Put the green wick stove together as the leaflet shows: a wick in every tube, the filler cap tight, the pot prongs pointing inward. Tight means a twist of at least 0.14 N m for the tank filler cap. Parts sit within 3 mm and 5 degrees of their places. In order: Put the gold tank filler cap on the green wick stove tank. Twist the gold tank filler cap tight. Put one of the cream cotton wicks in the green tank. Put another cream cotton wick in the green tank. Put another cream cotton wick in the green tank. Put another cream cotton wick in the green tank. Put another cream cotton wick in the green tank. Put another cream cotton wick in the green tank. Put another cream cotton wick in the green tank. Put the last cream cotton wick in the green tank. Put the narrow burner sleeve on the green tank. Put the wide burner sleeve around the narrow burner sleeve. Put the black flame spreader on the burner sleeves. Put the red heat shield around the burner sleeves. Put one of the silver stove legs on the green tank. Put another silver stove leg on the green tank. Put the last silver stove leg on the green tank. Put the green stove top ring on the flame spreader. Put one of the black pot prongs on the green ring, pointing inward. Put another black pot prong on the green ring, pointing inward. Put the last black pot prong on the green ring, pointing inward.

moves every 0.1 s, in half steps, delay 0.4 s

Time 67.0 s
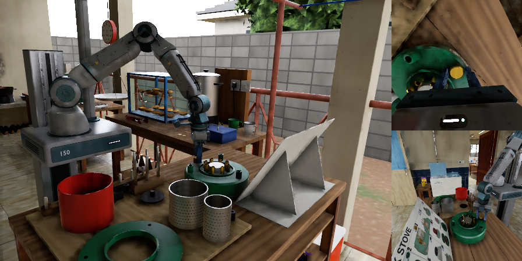C515 R503603515500600500472500596043e447481541

R500500500500398500500
R500500500500398500500
R500498500500398500500
R500498500500396500500
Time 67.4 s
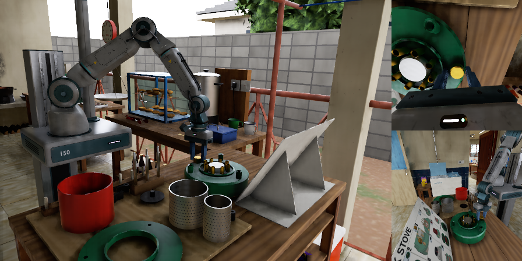C515 R503603515500600500413500549043e448478533

R500500498500396500500
R500500500500398500500
R498500500500398500500
R498500500500398500500
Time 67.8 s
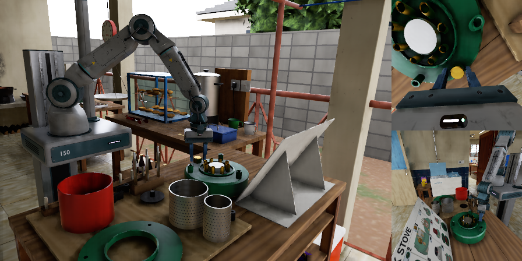C515 R503603515501600500404501474043e448476524

R500500498500398500500
R500500498500398500500
R500500500498398500500
R498500500498398500500
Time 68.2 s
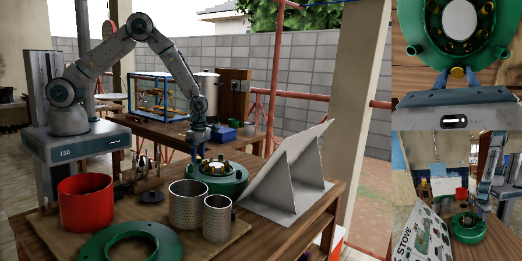C515 R503603515501600500450500413043e448475515

R498500500500398500500
R500500500500398500500
R500500500500396500500
R500500500500396500500
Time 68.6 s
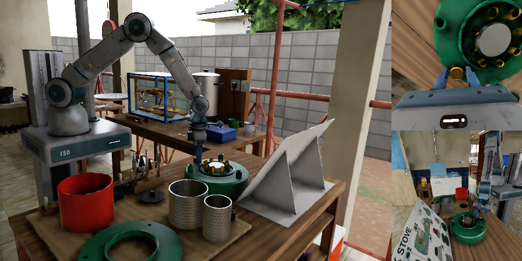C515 R503603515501600500525500403043e448476506

R500500498500398500500
R500500500500398500500
R500500500498398500500
R500500500500398500500
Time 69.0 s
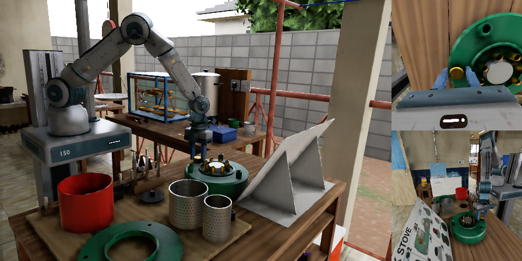C515 R503603515501600500586500449043e448477498

R500500500500398500500
R500500498500398500500
R498500500500398500500
R500500500500396500500
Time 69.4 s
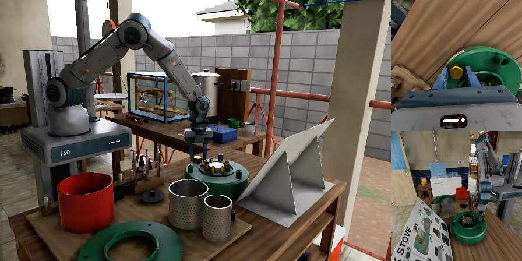C515 R503603515500600500597500523043e448480489

R500500500500396500500
R500500500500398500500
R500500500500406500500
R500500500500440500500
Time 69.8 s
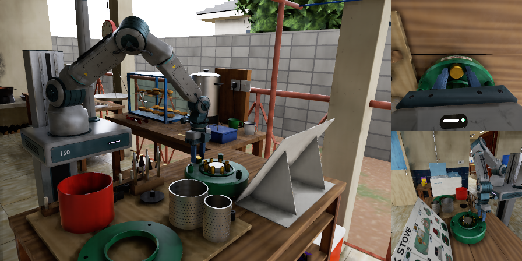C515 R503603515500600500553500585043e448484480

hold
hold
hold
R500500500500500500485
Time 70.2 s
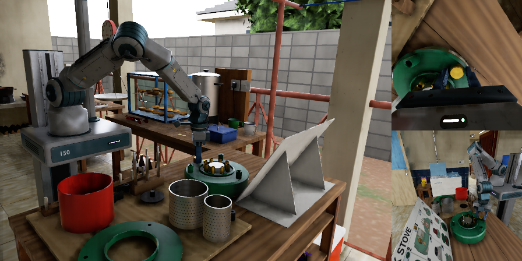C515 R503603515500600500485500599043e448489474

hold
hold
hold
R500500500500500500493
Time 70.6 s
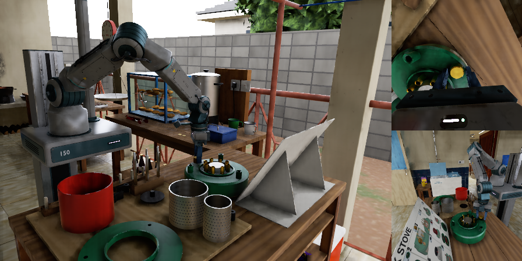C515 R503603515500600500481500598043e448490473

R500500500500500500504
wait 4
R500500500500544500500
R500500500502586500500
R500500500500602500500
R500500500500602500500
R500500500500602500500
R498500500500604500500
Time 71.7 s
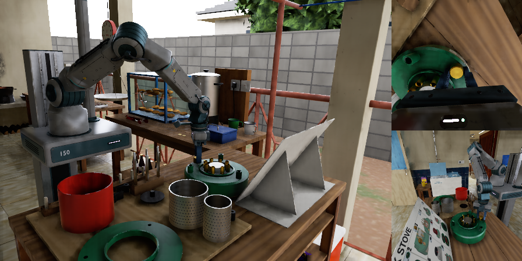C515 R503603515500600500493500600033e448489474

R500500502500604500500
R500500502500602500500
R500500502500602500500
R500500502500604500500
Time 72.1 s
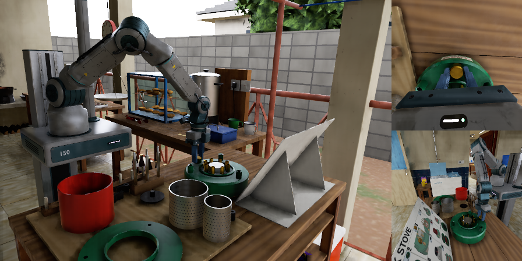C515 R503603515500600500564500576033e448484481

R503500504500604500500
R503500504500602500500
R503502504500602500500
R503502504502604498500
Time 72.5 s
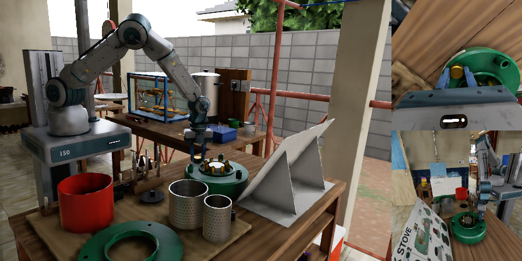C515 R503603515500600500600500509033e448480490

R504502501502604498500
R504502501500602500500
R504502501500602500500
R504502501500602498500
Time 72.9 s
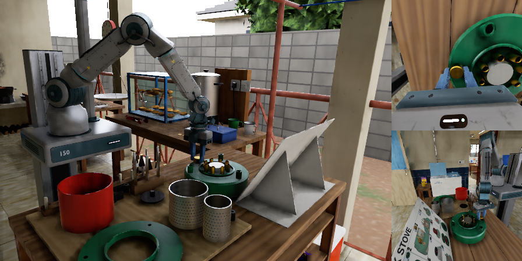C515 R502603515500600500577500436033e449477499

R504502501500602498500
R504502501502604498500
R504502499502604498500
R504502499500602500500
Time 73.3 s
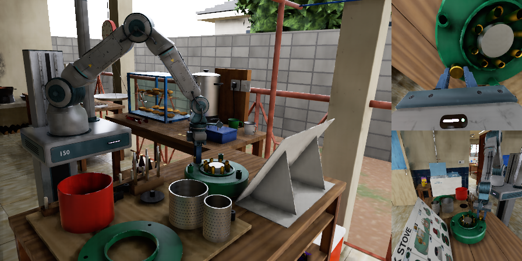C515 R502603515500600500510500401033e448476507

R504502499500602500500
R504502499500604500500
R502502500500604498500
R502502500500602498500
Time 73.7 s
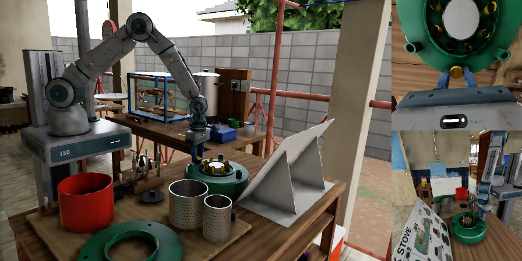C515 R502603515500600500438500422033e448475516

R502502498500602500500
R502502498500604500500
R502502498500604500500
R502502498500602500500
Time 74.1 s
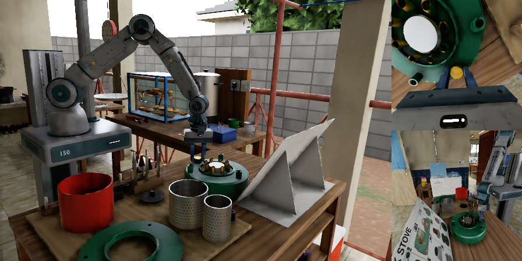C515 R503603516500600500401500488033e448476524

R500502498500602500500
R500502498500604500500
R500502498500604500500
R500502498500598500500
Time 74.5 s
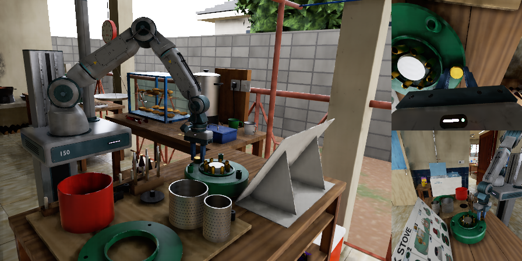C515 R503603516500600500421500561033e448478533

R500502498500562500500
R498502500498524500500
R498502500
hold
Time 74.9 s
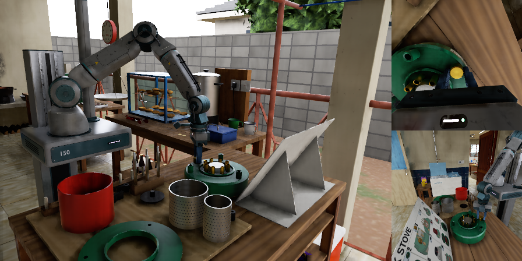C515 R503604515501600501485500599033e447482541

hold
R498502500500500500514
R498502500500500500510
hold
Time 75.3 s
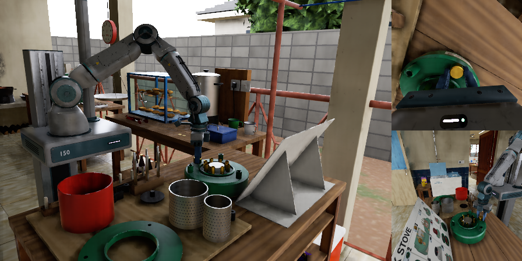C515 R503604515501600500513500599033e447483545

R500500498
R500500498500478502500
R500500500500440502500
R500500500500414500500
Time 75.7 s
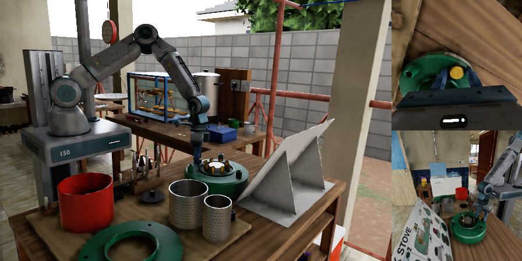C515 R503604515501600500513500599043e447483545

R500498498500406498500
R500500500500404500500
R502498502500404500500
R506500501500404500500
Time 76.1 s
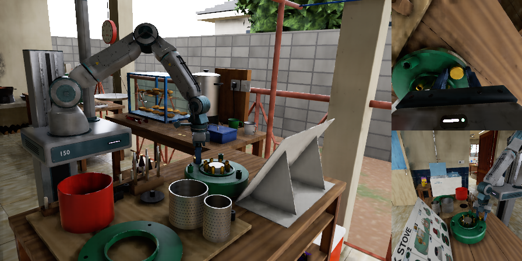C515 R503604515500600500484500599043e448482542

R500500500500404500500
R502486500502424498500
R504468501502464498500
R485460494500484500500
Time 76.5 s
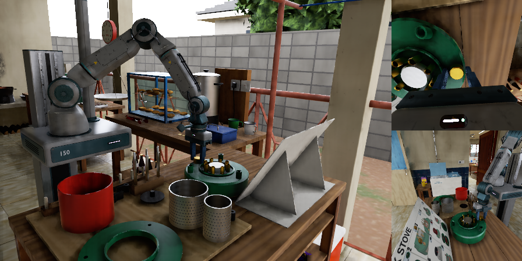C515 R503604515500600500423500564043e448479534

R462466488500480500500
R446478478500470500500
R439490475500466500500
R437494475500464500481
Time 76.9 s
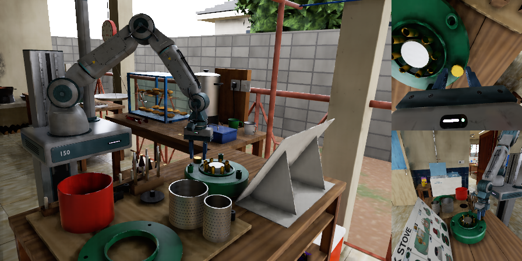C515 R503600515501600500403501524043e447475528

R438496477500464502500
R437498475498462502500
R437500475498462500500
R437498475500464500500
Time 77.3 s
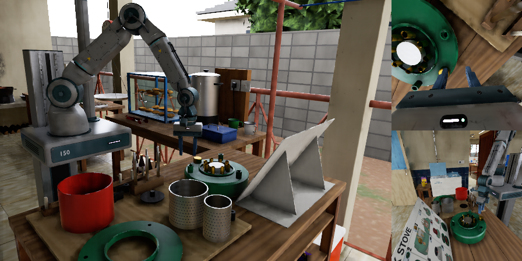C515 R491596511501600500400501502043e440467524

R437498475500464500500
R437500475500462502500
R437500475500462502500
R439500475500464500500
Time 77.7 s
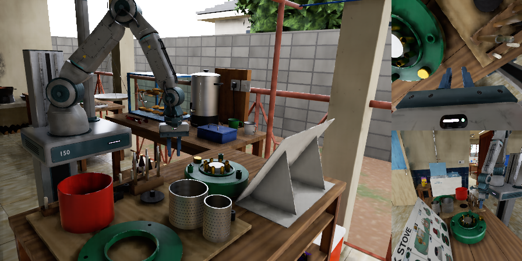C515 R477595506501600500404501473024e434461517

R437502475500464500500
R440510477500466500500
R444520478500468500500
R461522484500476502500
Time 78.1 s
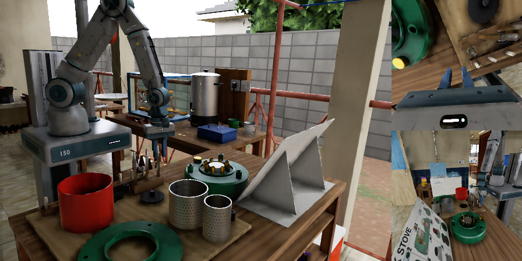C515 R464595501501600500415501447024e428457510

R483518493
R496512499
R500506500
hold
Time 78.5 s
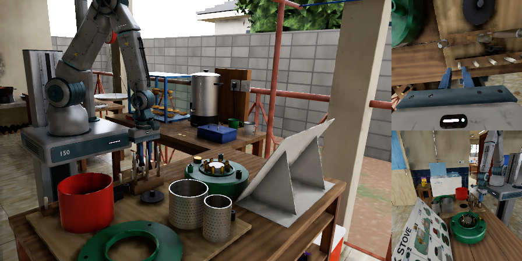C515 R451598496501600500431501428024e425455502

hold
hold
hold
R500512500
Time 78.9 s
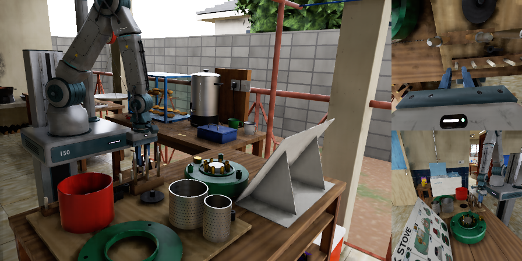C515 R450600495500600500432500426024e427457501

R498524500
R498538500
R500540500
R500526500
R500510500
hold
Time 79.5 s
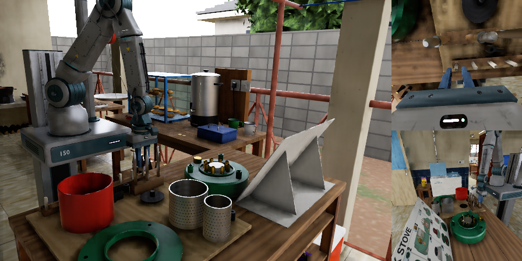C515 R450603495500600500432500427024e430459500

hold
R500498500500500500484
hold
hold
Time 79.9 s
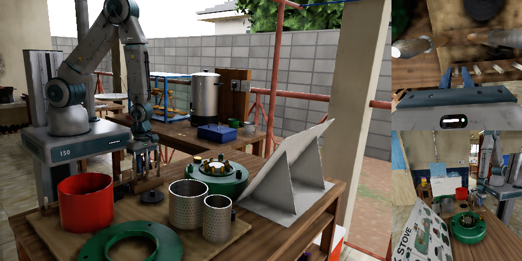C515 R450609495500600500432500427024e435463499

hold
R500496500
R500478500
R500456500
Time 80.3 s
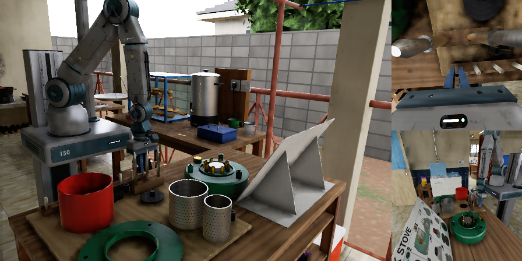C515 R450608495500600500432500427009e435463499

R498448500
R498454500
R500474500
hold
R502500498
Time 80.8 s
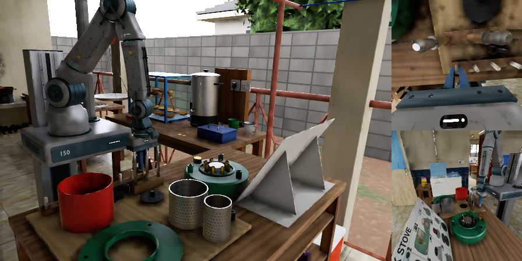C515 R450604495500600500432500427009e430459500

hold
R502496500
R510480500
R520458499
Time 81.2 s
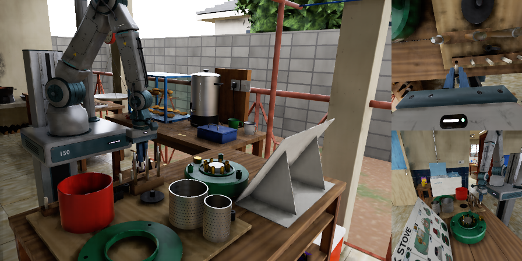C515 R450597496500600500432500427009e424455502

R532438497
R546426495
R560424495
R572430493
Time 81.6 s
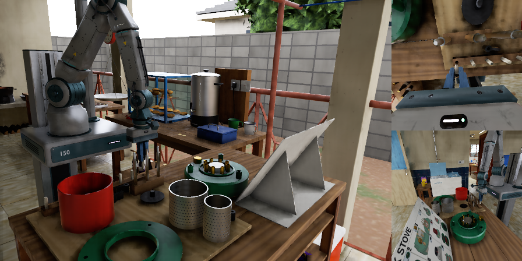C515 R451596495500600500432500427009e423454502

R586446491
R594464490
R600482491
R602494490
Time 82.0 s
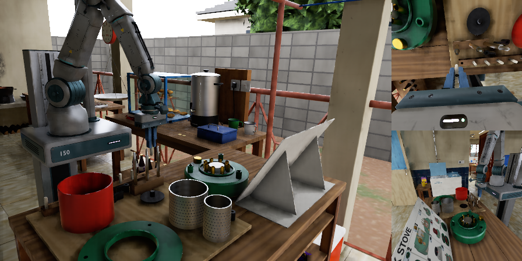C515 R461581494500600500432500427009e413448505

R602502490500500498500
R600508491
R600510493
R602512492
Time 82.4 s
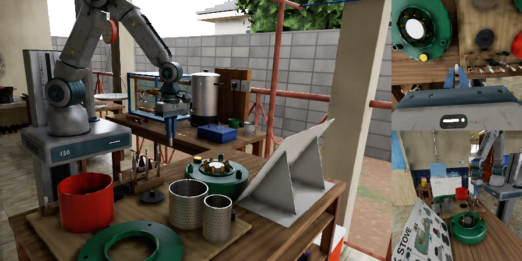C515 R480572492500600500432500427009e419451505

R600518491
R594526490
R576540492
R554552496
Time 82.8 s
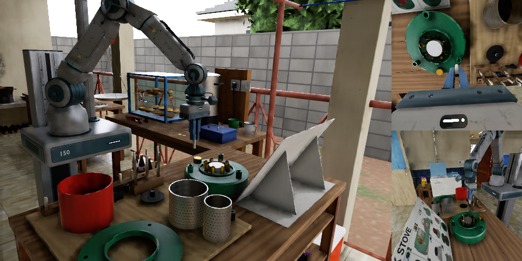C515 R502573490500600500432500427009e434461503

R528544498
R508528499
R498512498
hold
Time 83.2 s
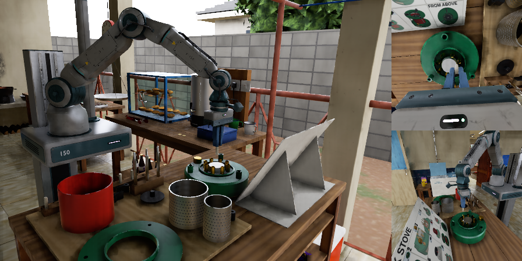C515 R522579488500600500432500427009e448475501

R500500500
hold
hold
hold
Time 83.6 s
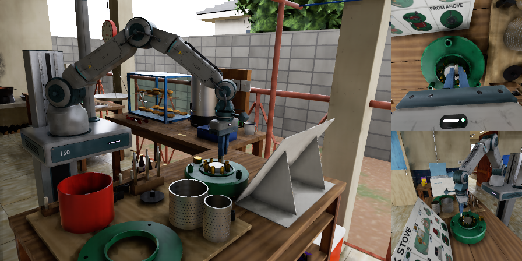C515 R526586487500600500432500427009e452481500

R502512500
R502524500
R502526500
R502522500
R500514500
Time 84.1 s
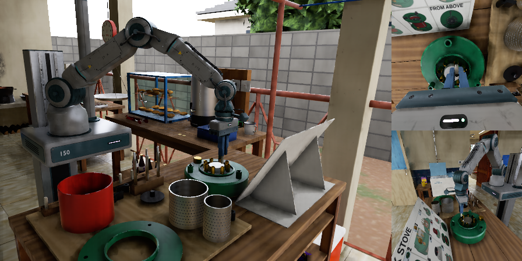C515 R526586487501600500432501427009e452481500

hold
hold
hold
hold
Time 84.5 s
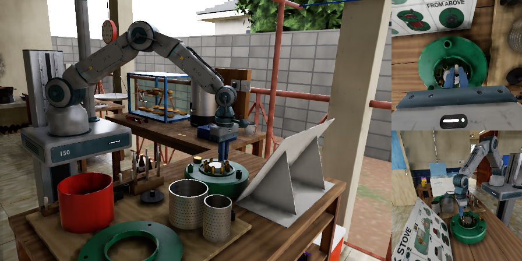C515 R526591487501600500432501427009e454484500

R500512500
R500524502
R500528502
R500522500
R500512500
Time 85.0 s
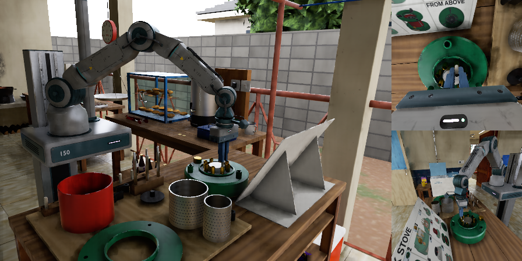C515 R526592487501600500432501427009e454484500

R500504500500500500512
hold
hold
hold
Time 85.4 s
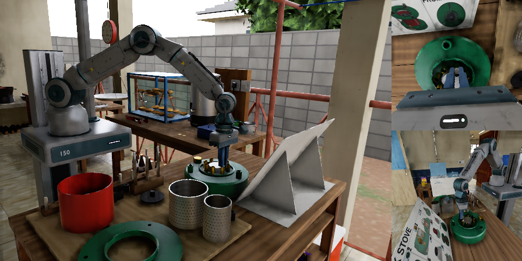C515 R526597487501600500432501427009e455487500

hold
hold
R500474498
R492450499
R461442498
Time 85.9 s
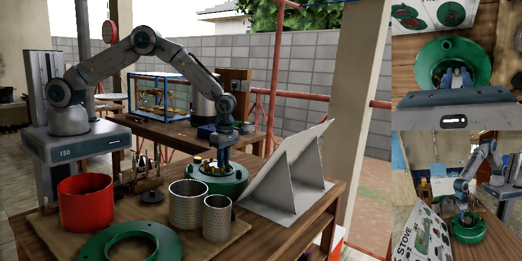C515 R526597488501600500432500427021e456487500

R427452497
R407458498
R399464499500500500503
R396468498
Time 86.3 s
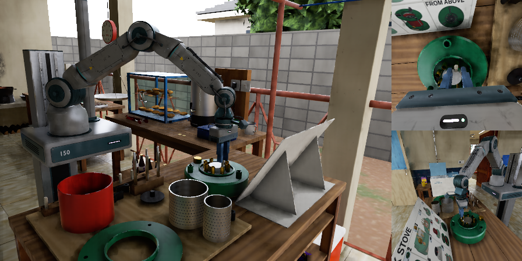C515 R525590487501600500432501427021e454484500

R394470496
R394470496
R394470498
R396472498
